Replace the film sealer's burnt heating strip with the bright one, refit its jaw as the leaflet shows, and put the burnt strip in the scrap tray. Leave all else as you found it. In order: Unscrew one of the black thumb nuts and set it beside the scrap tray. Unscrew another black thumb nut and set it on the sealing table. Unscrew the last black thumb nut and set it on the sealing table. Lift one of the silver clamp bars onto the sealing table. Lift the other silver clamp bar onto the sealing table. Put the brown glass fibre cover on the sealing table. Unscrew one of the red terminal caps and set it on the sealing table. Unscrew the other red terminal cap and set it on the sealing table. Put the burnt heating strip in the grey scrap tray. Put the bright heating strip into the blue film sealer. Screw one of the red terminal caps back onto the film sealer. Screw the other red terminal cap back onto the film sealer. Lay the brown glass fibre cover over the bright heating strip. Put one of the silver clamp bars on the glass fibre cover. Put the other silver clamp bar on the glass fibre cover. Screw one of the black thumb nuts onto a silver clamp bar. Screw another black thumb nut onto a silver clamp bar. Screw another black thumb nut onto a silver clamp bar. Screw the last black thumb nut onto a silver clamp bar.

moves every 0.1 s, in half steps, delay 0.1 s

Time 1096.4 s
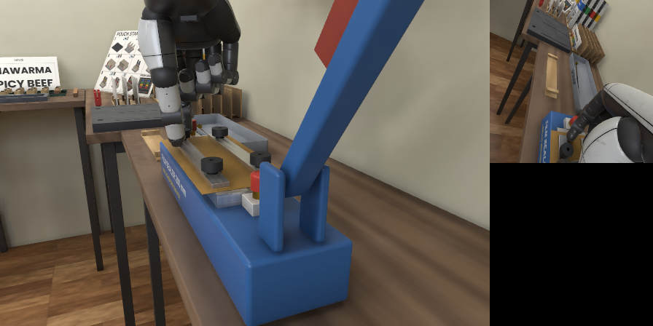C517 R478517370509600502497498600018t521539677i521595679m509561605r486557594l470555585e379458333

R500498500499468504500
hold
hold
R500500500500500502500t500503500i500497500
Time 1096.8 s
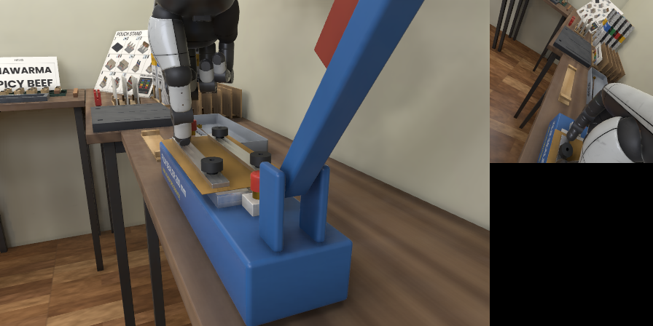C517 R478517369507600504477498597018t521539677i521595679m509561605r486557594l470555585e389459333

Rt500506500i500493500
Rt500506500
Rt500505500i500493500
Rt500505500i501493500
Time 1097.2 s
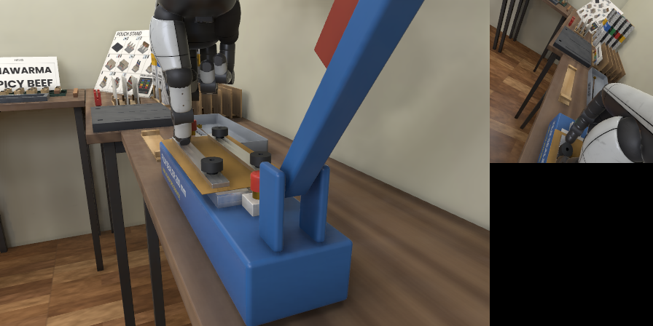C517 R479517370507600504477498597009t521545677i522589679m509561605r486557594l470555585e389459334

Rt500505500i501493500
Rt500503499i500496499
Rt501506498i501493497m500500498r500500498l500501498
Rt501510497i502489496m501499495r500500496l501500496
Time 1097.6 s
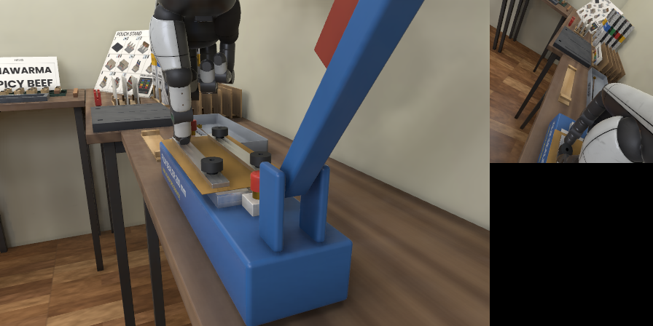C517 R479517370507600504477498597006t521546677i522585679m508562605r486557594l470555585e389459334

Rt501511497m500500495r500500496l501501496
Rt501510497m500500495r500500496l501501496
R498498498500516500500m500500495r500500496l501501496
R496498497500536500500r500501496
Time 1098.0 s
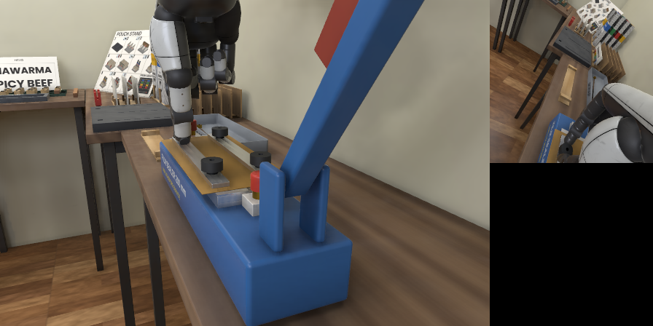C517 R479517370506600504479498598005t521547677i523585679m509562599r486557588l471556579e389459334

R496498497500556500500m500500496r500501496l500501497
R498498500500574498500m500500496r499501496l500500497
R496498497501580496500m500500496r499501496l500501497
R496498497501576496500m500500496l500501497
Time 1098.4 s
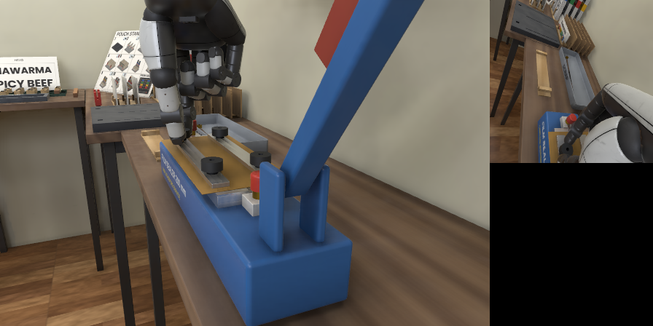C517 R478517370506600500524499597005t520547676i523585679m509562594r486558583l470557575e377458333

R496498499501572496500
R496498499499566496500t503509498m500501497r500502498l500501498
R496498499498560498500
R496498499498556498500
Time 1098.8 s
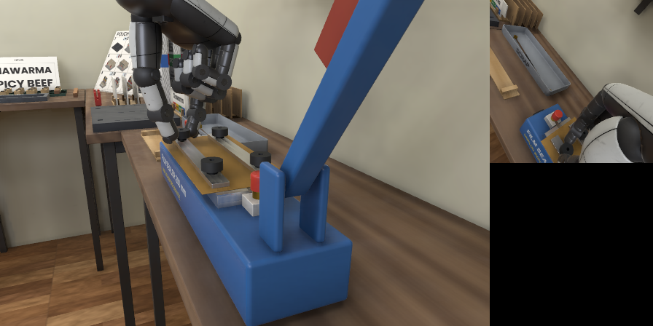C517 R478517371505600497569499572005t521548676i523585679m509563590r486559580l469559572e360458331

R496498499498554498500m500501499r499502499
R496498499498554498500
R498498500498554498500
R498498500498554498500
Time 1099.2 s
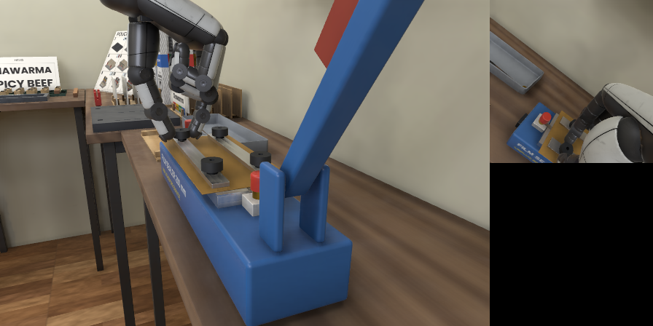C517 R478517372504600494592499539005t521548676i523586679m509564589r485561579l469559572e352460328

R498498502498554498500
R498498502498554500500
R498498502498556500500
R498500502498566500500
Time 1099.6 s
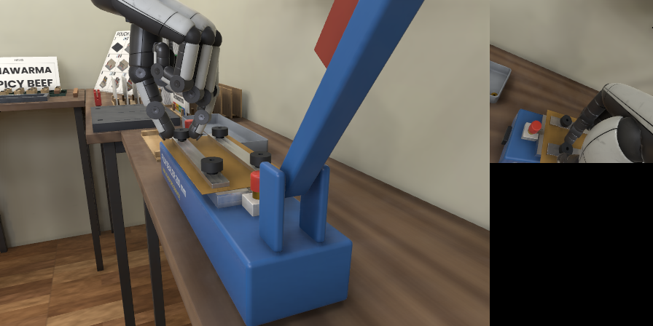C517 R478517373502600493600498499005t522548676i523586679m509564589r485561579l469559572e352460324

R500500500498576500500
R500500500498582502500
R500500502498588502500
R500500502498592502500
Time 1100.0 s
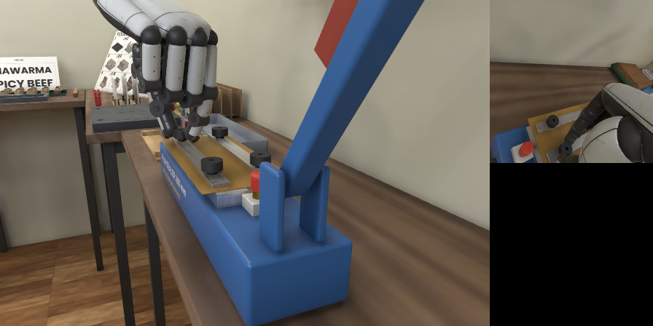C517 R479517373499600494583498444005t522548677i523586679m509564588r485561579l469559572e361458326

R500500502497592504500
R502500502499580504500
R502500502499564504500
R500500500497538504500
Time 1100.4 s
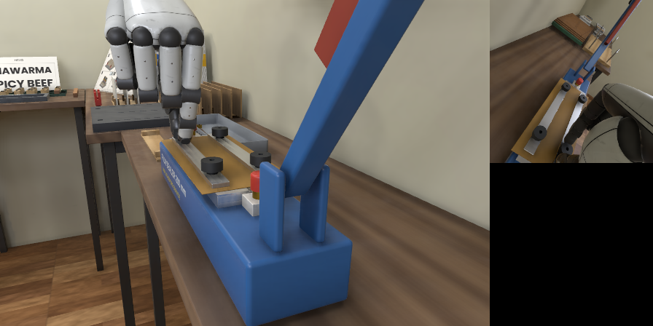C517 R481517373495600496534498406005t522548677i523585679m509564588r485561579l469559572e378458338

R500500500497516504500
hold
hold
Rt502506498i501492497
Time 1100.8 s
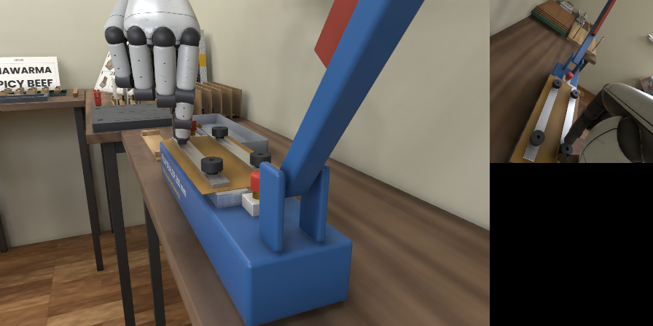C517 R481517373493600496523497403005t522548677i523585679m509564588r485561579l469559572e384459342

Rt500502499i500498499
Rt500499500i500501500
Rt500499500i500501500
Rt500498500i500502500
Rt500497500i500502500
Rt500494500i499506500m500500503r500499502l500499502
Rt500494500i499506500m500499507r500498506l500498505
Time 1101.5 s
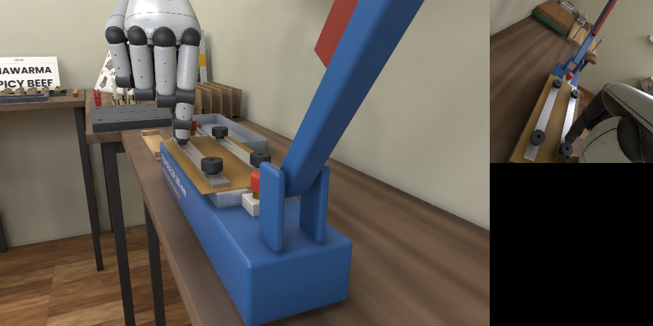C517 R481517373493600496523497403010t521545676i523589679m509564588r485561579l469559572e384459342

Rm500496508r501495507l501497508
Rm500499509r500498508l501499505
Rl501500503
Ri500499499m499501506r500501505l501500502
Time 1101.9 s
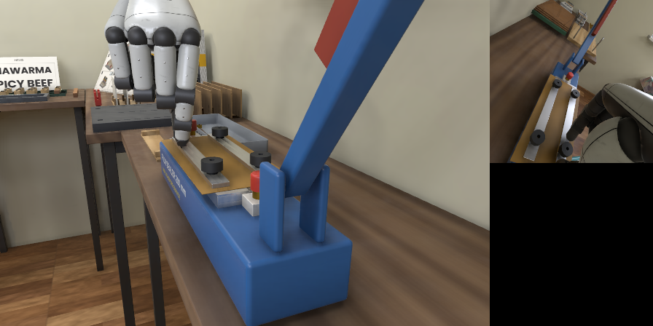C517 R481517373493600496523497403017t521539676i522595679m509561598r486557587l469556579e384459342

Rr500500503l500500502
R500498498m500500503r500500503l500500502
R500498498502496500500m500500502l500500502
R500498498502480500500l501500502
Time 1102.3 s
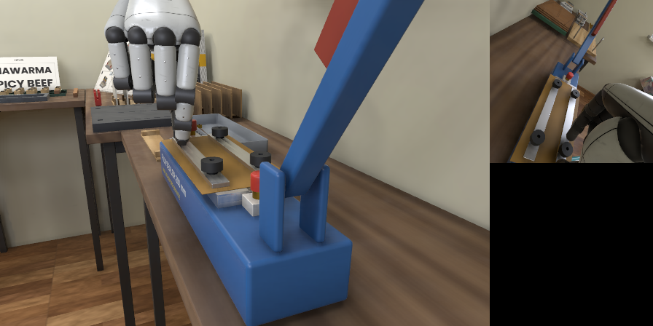C517 R481517373493600496523497403017t521539676i522594678m509561603r486557592l469556582e384459342

R498498498500458498500r500500501
R498498498500432498500l501499501
R498496498500416498500l500499501
R498496500502408498500m500501501
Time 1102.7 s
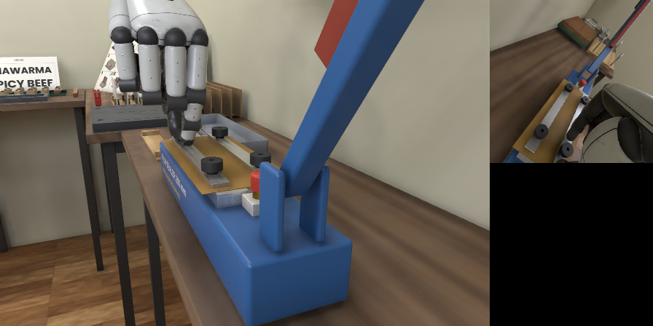C517 R481517373494600494551498414017t521539676i522594678m509561605r486557594l470556584e376458336

R498496500502408498500
R498496498503412496500
R498496498503418496500
R496498497503430496500
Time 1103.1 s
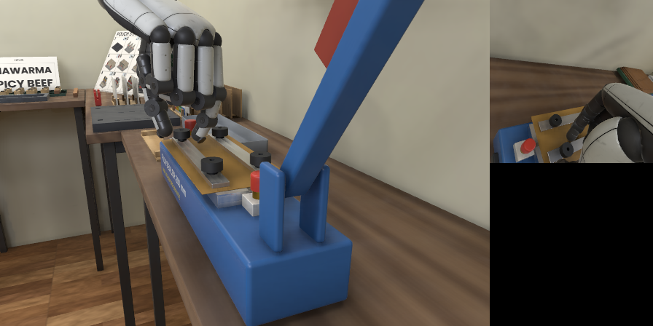C517 R479517373497600492593499464018t521539676i522594678m509562605r486557594l470555584e360459325

R498498498503438496500
R498498498503442496500
R500498498502446498500
R500498498502446498500
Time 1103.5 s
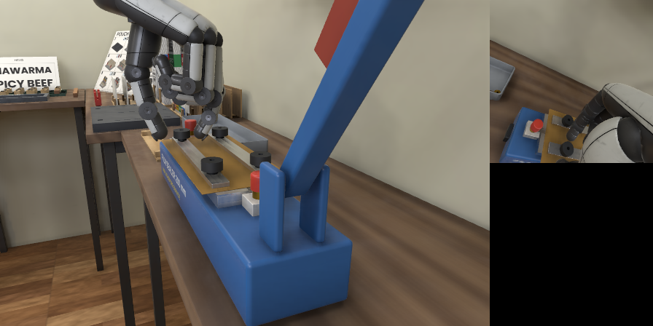C517 R478517373502600492599499513018t521539676i522594678m509562605r486557594l470555584e352460325

R502498498502448498500
R502498498504448499500
R500498498504446501500
R500498498502444500500
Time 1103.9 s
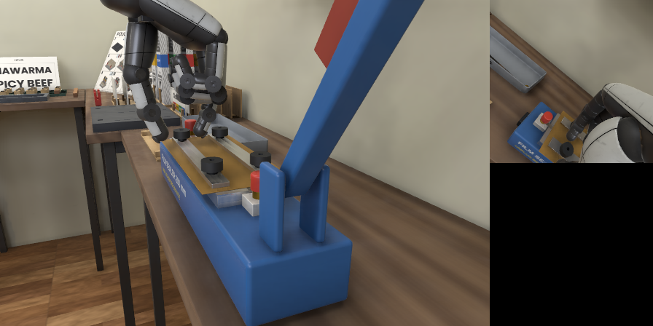C517 R478517372505600494586499551018t521539676i522594678m509562605r486557594l470555584e353460328

R500498500502442500500
R500498500502438500500
R502498498502432500500
R502500498502428502500
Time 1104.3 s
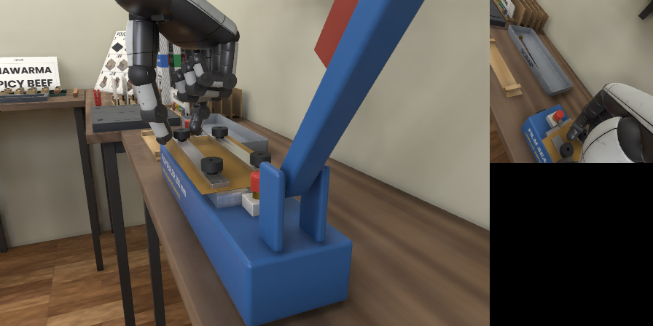C517 R477517371508600497556498583018t521539676i522594678m509562605r486557594l470555584e362458332

R500502500501422504500
R502502500499420504500
R502500500499430504500
R500500500501446504500
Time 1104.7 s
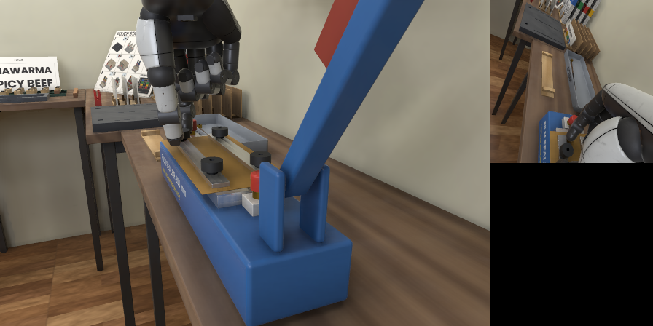C517 R478517370509600501503498600018t521539676i522594678m509562605r486557594l470555584e380458333

R500500500501470504500
hold
R498498500500498502500
hold
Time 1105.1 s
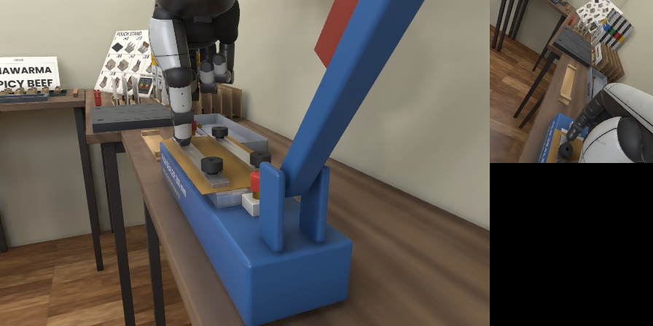C517 R479517370507600504478498597018t521539676i522594678m509562605r486557594l470555584e389459333

hold
Rt500502500
Rt500504500i499496500
Rt500504500
Rt500504500i500496500
